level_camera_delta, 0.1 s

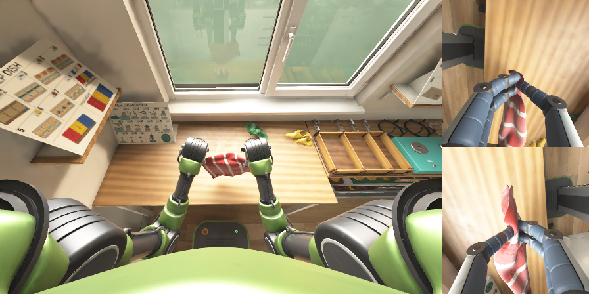R 133 666 328, 0 100 -2, -11 -2 -99, 1, tips 0 -8 145, 12 8 146, -12 11 146. L -93 665 328, 1 100 -2, -10 2 99, 0, tips 0 11 145, 12 -1 145, -12 0 146. Base. Head 0 58. Camera 1708, 0 85 53, 100 0 0

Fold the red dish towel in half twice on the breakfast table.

R506500500500500500499t500529481i500476488m500478489 L494501501t500473484i500521488m500523487 B500500500
